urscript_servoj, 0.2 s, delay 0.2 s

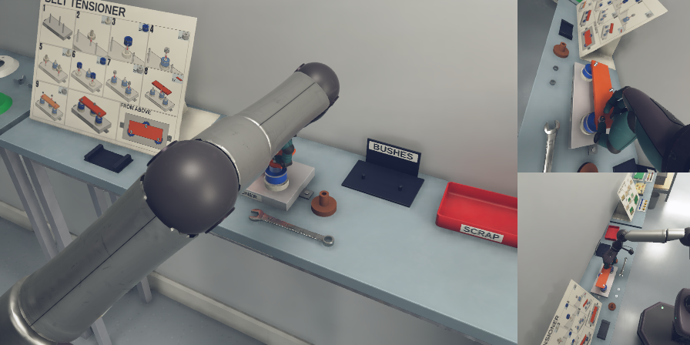R joints 48 50 56 71 -7 60 -69, 625 -70 960, 0 -2 -100, 49 87 -1, 9, tips 18 29 106, 18 64 108, 6 43 74, -10 40 66, -21 39 60. Torso joints 606. Base. Camera -100 -523 1641, 64 43 -64, 52 -85 -6
servoj([0.8436, 0.8811, 0.9723, 1.2475, -0.1171, 1.0475, -1.2024])
rq_move(231)
set_thumb([0.018, 0.029, 0.106])
set_index([0.018, 0.064, 0.108])
set_middle([0.006, 0.043, 0.074])
set_ring([-0.010, 0.040, 0.066])
set_little([-0.021, 0.039, 0.060])
set_torso([0.606])
set_base([0.000, 0.000, 0.0000])

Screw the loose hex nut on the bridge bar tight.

servoj([0.7382, 1.0443, 1.0247, 0.9787, -0.1874, 1.4387, -1.5512])
rq_move(230)
set_ring([-0.010, 0.040, 0.065])
set_base([0.000, 0.000, -0.0001])
